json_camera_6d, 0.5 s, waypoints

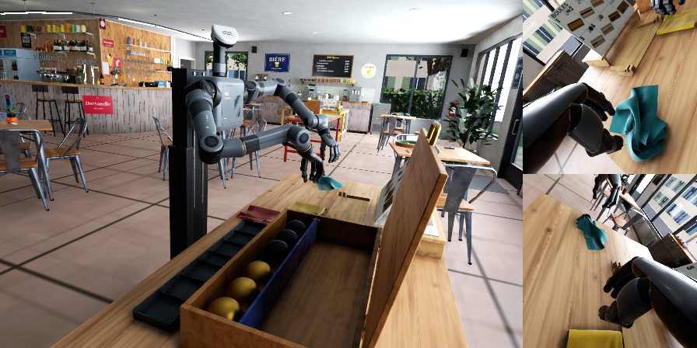R 208 18 1441, -6 96 26, 78 -12 62, 24, tips 17 26 124, 25 67 125, 6 67 125, -14 68 121. L 358 -82 1795, -6 96 26, -57 -25 78, 38, tips 17 -20 124, 26 -74 125, 6 -74 124, -15 -74 121. Base. Camera 495, 6 -96 -26
{"right": {"position": [0.208, 0.018, 1.441], "rotation": [-0.628, -0.240, 0.740, 0.776, -0.117, 0.620], "gripper": 0.024, "thumb": [0.017, 0.026, 0.124], "index": [0.025, 0.067, 0.125], "middle": [0.006, 0.067, 0.125], "ring": [-0.014, 0.068, 0.121]}, "left": {"position": [0.358, -0.082, 1.795], "rotation": [-0.818, 0.104, -0.566, -0.572, -0.251, 0.781], "gripper": 0.038, "thumb": [0.017, -0.020, 0.124], "index": [0.026, -0.074, 0.125], "middle": [0.006, -0.074, 0.124], "ring": [-0.015, -0.074, 0.121]}, "base": [0.000, 0.000, 0.000]}

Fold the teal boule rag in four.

{"right": {"position": [0.272, -0.011, 1.561], "rotation": [-0.458, -0.260, 0.850, 0.887, -0.071, 0.456], "gripper": 0.028, "thumb": [0.017, 0.024, 0.124], "index": [0.025, 0.070, 0.125], "middle": [0.006, 0.069, 0.125], "ring": [-0.015, 0.070, 0.121]}, "left": {"position": [0.396, -0.063, 1.788], "rotation": [-0.998, -0.045, -0.047, -0.034, -0.265, 0.964], "gripper": 0.036, "thumb": [0.017, -0.022, 0.124], "index": [0.026, -0.073, 0.125], "middle": [0.006, -0.072, 0.125], "ring": [-0.015, -0.073, 0.121]}, "base": [0.000, 0.000, 0.000]}
